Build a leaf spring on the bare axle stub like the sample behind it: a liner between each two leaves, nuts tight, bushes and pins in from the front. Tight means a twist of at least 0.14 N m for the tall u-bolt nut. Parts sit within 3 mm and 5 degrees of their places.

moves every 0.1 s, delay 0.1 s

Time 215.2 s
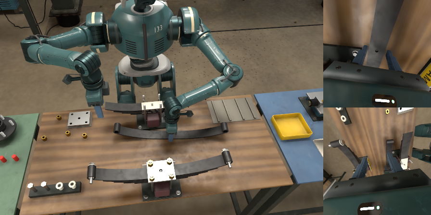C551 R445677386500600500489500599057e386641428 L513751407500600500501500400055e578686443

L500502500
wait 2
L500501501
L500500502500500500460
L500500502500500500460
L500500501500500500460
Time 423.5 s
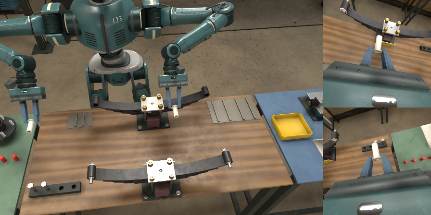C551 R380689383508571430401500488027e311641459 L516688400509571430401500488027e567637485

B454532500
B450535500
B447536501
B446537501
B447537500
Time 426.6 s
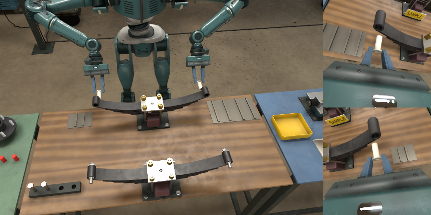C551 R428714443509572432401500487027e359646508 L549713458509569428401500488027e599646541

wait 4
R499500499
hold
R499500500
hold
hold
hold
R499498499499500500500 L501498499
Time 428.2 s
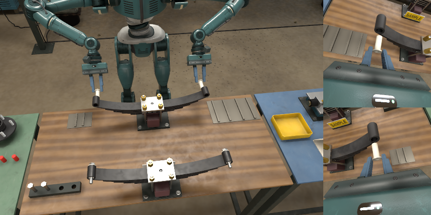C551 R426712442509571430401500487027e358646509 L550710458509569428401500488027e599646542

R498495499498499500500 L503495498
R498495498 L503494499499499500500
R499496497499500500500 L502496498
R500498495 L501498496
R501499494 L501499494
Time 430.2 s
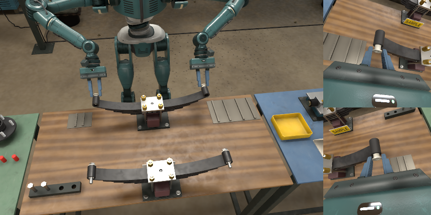C551 R427709432509569428401499487027e361645506 L553708447509568427401500487027e597643537

L501500500
hold
R500500500500500500514 L501500500500500500514
R500500500500500500510 L501500500500500500510
L500500500
hold
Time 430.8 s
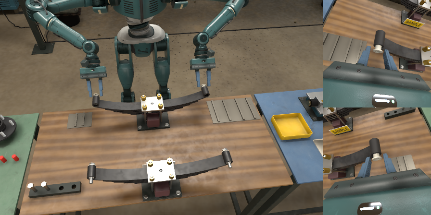C551 R427709432509569428401500487037e361645506 L553708447509568427401499487037e597644537

hold
R499501503 L499501504
R499501507 L498501508
R499501510 L498502510
R499501509500500500470 L499501508500500500470
R499501506 L500501505
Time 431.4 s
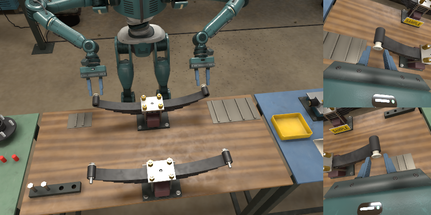C551 R426709435510569428401500487037e360645507 L552708450509568427401500487037e598644539

L500500502
hold
hold
R500500500
hold
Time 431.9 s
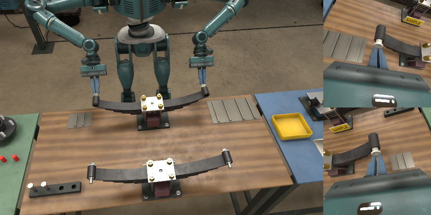C551 R426710436509569428401500487003e359645508 L552709451509568427401500487003e598644540

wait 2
R500500499 L500500499
R500500497 L500500497
R501500496 L501501496
R501500495 L501501495
R501500495 L501500495
R500500495 L500499495
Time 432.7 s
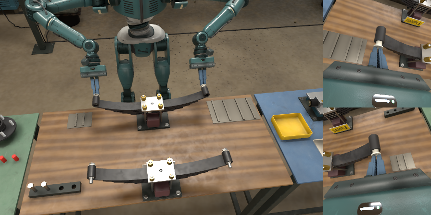C551 R426710435509569428401500487003e360645507 L552709450509568427401500487003e598644539

R500500495 L500500495
R501500495 L501500495
R501500495 L501500495
R501500495 L501500495
R500500500 L500500500
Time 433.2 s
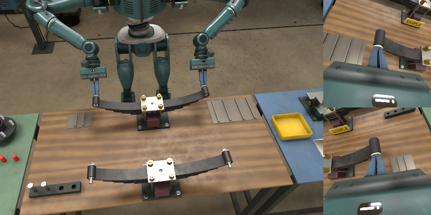C551 R427710432509569428401499487004e361645506 L553709447509568427401500487003e597644537

hold
hold
hold
hold
hold
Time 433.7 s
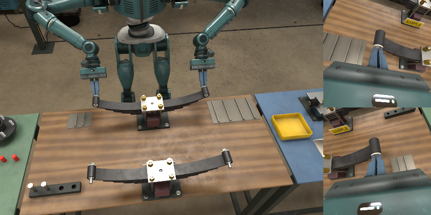C551 R427710432509569428401500487004e361645506 L553709447509568427401500487003e597644537

hold
L500500499
L500500497
L500500495
L500501495
L500500500
hold
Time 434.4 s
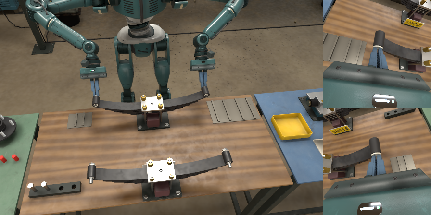C551 R427710433509569428401500487003e361645506 L553709446509568427401500487003e596644536

hold
hold
hold
hold
R500500502 L500501502
R499500505 L499500505
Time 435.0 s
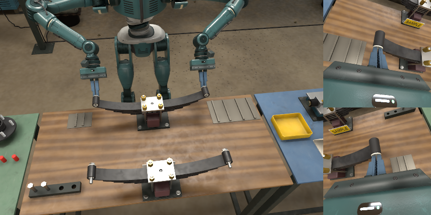C551 R427710432509569428401500487004e361645506 L553708446509568427401500487003e597644537

R498498509 L499498510
R498494513500500500509 L498493515500500500511
R496484520 L498483522501500500500
R494474526501500500523 L498472528501500500524
R491465528 L499464532502500500500
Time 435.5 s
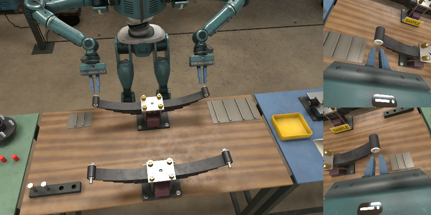C551 R426707438510569428401500486012e357645510 L552705453509568428401500487014e599644541

R491462527501501500518 L499462531502500500516
R492467522 L500468524502500499500
R494477515502500500500 L500478517
R497488507 L500489508501500500500
hold
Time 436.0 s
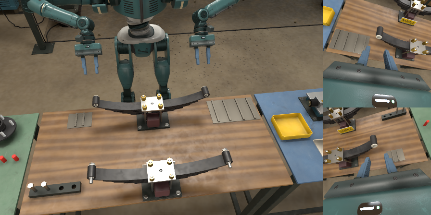C551 R422690451509570429401500487039e350642521 L552689467509570429401501487039e603640554

hold
L500500500
hold
B503498500
B508494500
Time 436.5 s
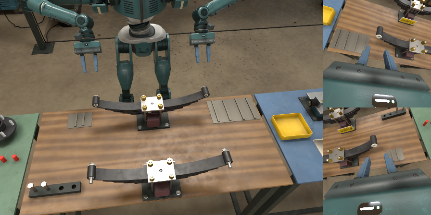C551 R422689451509571430401500487039e350642522 L552688468509571430401500487039e603640555

B514488500
B520483500
B525479500
B530476500
B534472500
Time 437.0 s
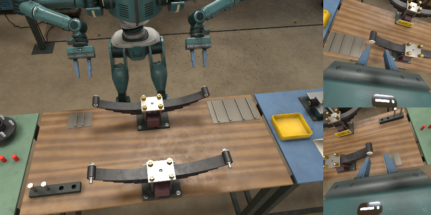C551 R415689441509571430401500487039e344642513 L545688457509571430401500487039e598640546

B538469500
L499500499 B541466500
B544464500
R500500500 B546462500
B547462500
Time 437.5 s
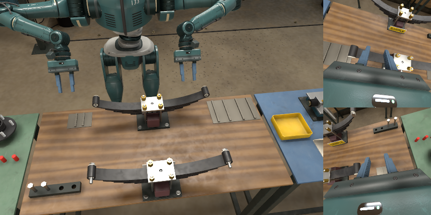C551 R401689417509571430401500487039e330642491 L530688434509571430401500487039e584640524

B547461500
B547462500
B546463501
B544464501
B541466500
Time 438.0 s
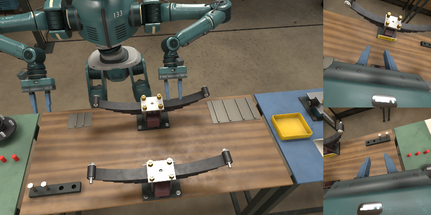C551 R384689390510571430401500487039e313642463 L514688407509571430401500487039e567640497

B538468500
B535472500
B530476500
B525480500
B520483500
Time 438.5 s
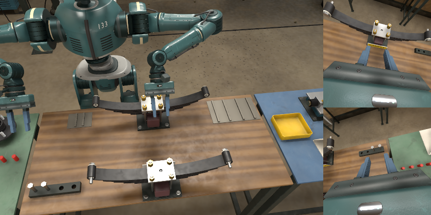C551 R371689370510571430401501487039e300642442 L501688386509571430401500487039e554640475

B514488500
B508493500
hold
hold
hold
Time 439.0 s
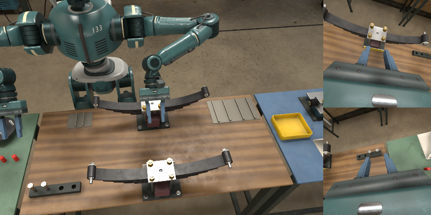C551 R368689364510571430401500487039e295642435 L497688381509571430401500487039e549640468

hold
hold
R501493498501508491503
R502487496503517482500
R503491488504525473494
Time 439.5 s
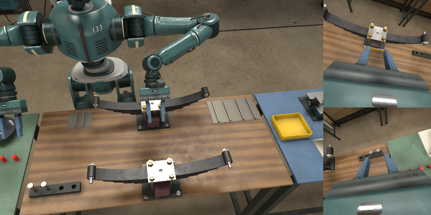C551 R368687364510571430401509495042e295642435 L497688381509571430401500487039e549640468

R506499480505530468493
R507506476506533465500
R507510476507534464500e508505486
R507512476507534464500e509504486
R506513476507534464500
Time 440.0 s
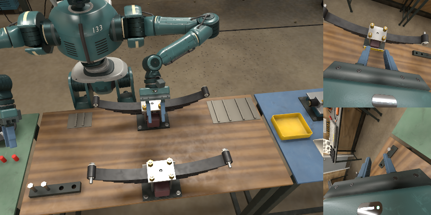C551 R371689353513571431435558548035e299643429 L497688381509571430401500487039e549640468

R506515478507534464500
R506517479507534464496
R506518481508534464500
R505520483508534464500
R504523486509535464500e505515493
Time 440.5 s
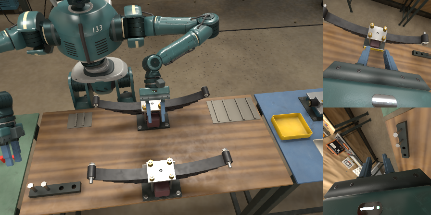C551 R374697342517571432519566573031e303649422 L497688381509571430401500487039e549640468

R503525488509534464500
R502526490509534465500
R502527493510534466500
R503530495509530469500
R502533495507525474500
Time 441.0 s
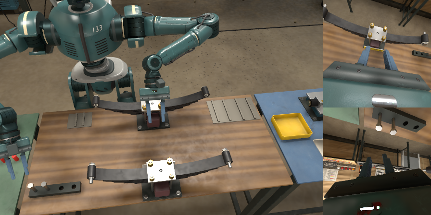C551 R375711336520571432587519546031e306659419 L497688381509571430401500487039e549640468

R501532497505515485500
R500526499502505494500e504510498
R500515499
hold
hold
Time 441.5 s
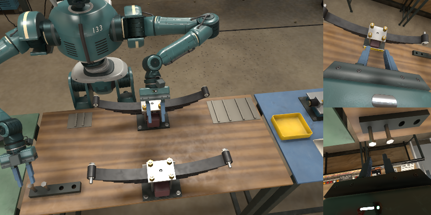C551 R376723335522571433595500530031e308667419 L497688381509571430401500487039e549641468

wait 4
R500500501
hold
hold
hold
R497508504
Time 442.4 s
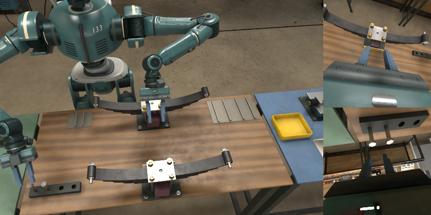C551 R376723335521571433595500530031e308667419 L497688381509571430401500487039e549641468

R494517507
R494523506
R498522502
R500517500
R501511500
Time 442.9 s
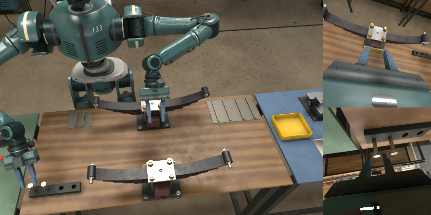C551 R374733338522571433595500530031e307670420 L497688381509571430401500487039e549641468

R500505500500501500500
R500502500
R500500500
hold
hold
R500499500 L494491498500495505500
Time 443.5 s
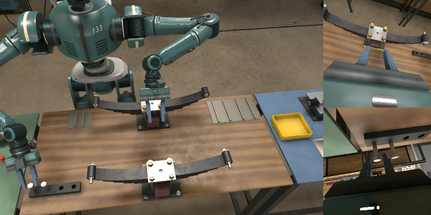C551 R374735338521571433596500530031e308672420 L497688381509571430401500487039e549641468

R500499500500500500469 L487484495499490512503
L474491489498485518500
R499498500 L463505484498481522496
R500490499 L456514482499479525500
R500480499499498502500e497487500 L454516482499478526500e475499454
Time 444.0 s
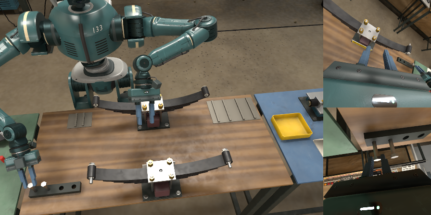C551 R374734338521571433596500530021e308672420 L485686376506571430411473464037e545637458

R500475500497490510500 L455515483498478526500e473503456
R498475501494482519500 L455515483499478525500
R498474503492474527500 L455516482499479526500
R497472505491468533500 L455515482499479526497
R495470507490465536500 L455515482500478526507
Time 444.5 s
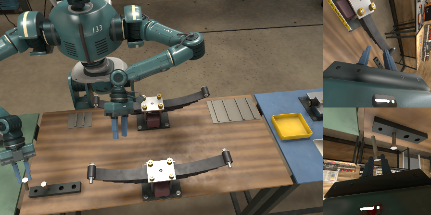C551 R373721338519571432578531554021e306663420 L461694366501571430452439437035e530641435

R493471509490465536500 L455515482501478526500e466521470
R490474512491465536500 L455515482501478525500e464522473
R489475514491465537500 L455514482501479525500e465525476
R488477516491465537500 L455515482501479526500e463526480
R487478517492465537500 L455515482501478526497e464527484
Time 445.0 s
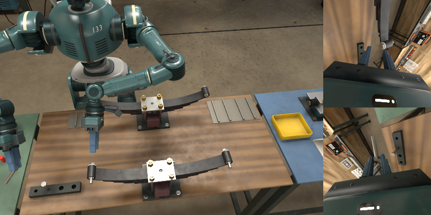C551 R369706344516571431499570571021e302652424 L437702357496572431511431428034e512653420

R485481519492466537500 L455515482501478525507
R485481519493466537500e487488520 L455514482502478525500
R485482520493465538500e488489521 L456514481503479526500
R485482519494465538500 L456514481503479526500
R485482519494466537500 L455515481503478525500
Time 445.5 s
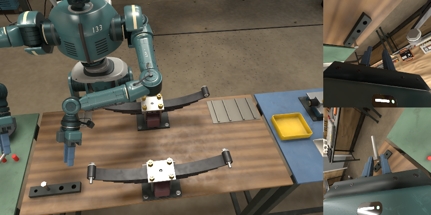C551 R361696354512571430419548535021e295645434 L413711347490572431566453441031e491667413

R485483518495468535500 L455514481503478525500
R488486516496473529500 L456514482503479524500
R492489512497480521500 L460514483503480523500e454504505
R496494506498489512500 L470516488503485519500e466496503
L483515492502489513500e478495502
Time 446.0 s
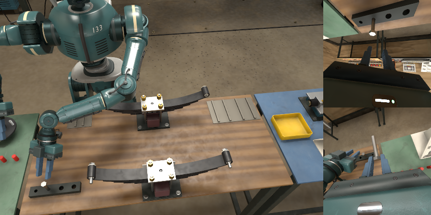C551 R355689363509571430401502488021e290645445 L390719339486571431595491471031e465676414

L493510495501494507500
R500499500
hold
hold
L501500500
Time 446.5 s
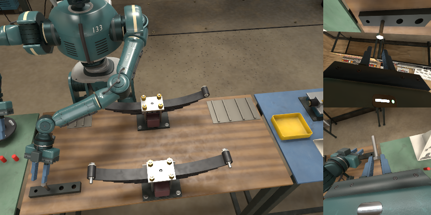C551 R355689363509571430401500487021e290645445 L387722337484571431598501479031e459675415

hold
hold
hold
L501509501
L502518502
L501522502
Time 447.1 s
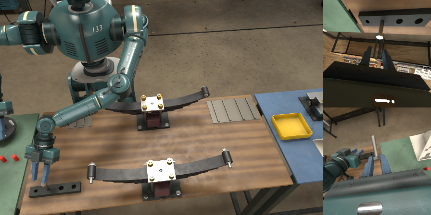C551 R355689363509571430401500487021e290645445 L388723337485571431598500478031e459676415

L500520501
L499516501
L500511501
hold
hold
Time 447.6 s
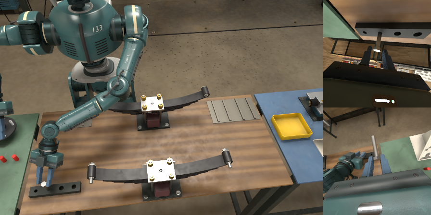C551 R355689363509571430401500487021e290645445 L388733338485571431598500478031e458680417

hold
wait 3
L499500499500501500469
hold
hold
hold
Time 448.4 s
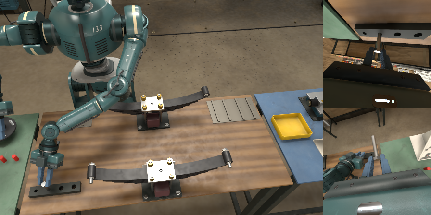C551 R355689363509571430401500487021e290645445 L388733338484571431597500478022e458680417

L500498501
L500490501
L500481500
L500472500
L501466500
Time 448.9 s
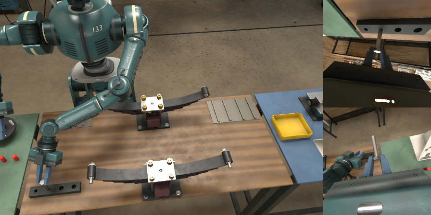C551 R355689363509571430401500487021e290645445 L388728338484571431597500477021e459679416

L502457500
L503451500499500499500
L507448502498504494500
L513450505497510487500
L522455508497516481500
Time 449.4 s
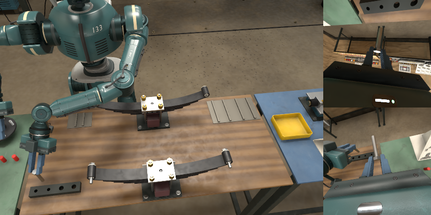C551 R355689363509571430401500487021e290645445 L390704339485571431596494473021e464668413

L530462511496519477500
L537471514496521475500
L542480516496522475500
L546488517497522475500
L548493518497521474500
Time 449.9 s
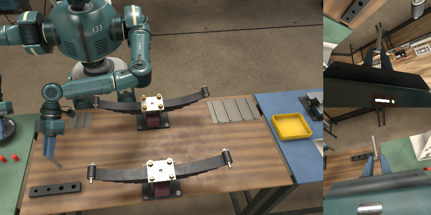C551 R355689363509571430401500487021e290645445 L407687345489571430570456444021e481653411

L548496519497521474500
L548498519498522474500
L548498519498522474500
L548498519499522474500
L548498519499521474500
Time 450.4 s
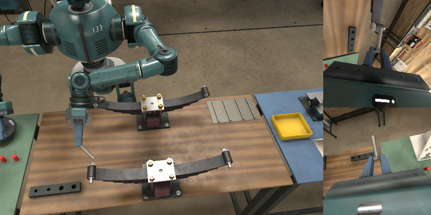C551 R355689363509571430401500487021e290645445 L432684355495571430518431430021e504644417

L548498519499521475500
L548498519499522475500e537485529
L548498519500522474500e536485532
L548497519500521474500e534488534
L548497519500521474500
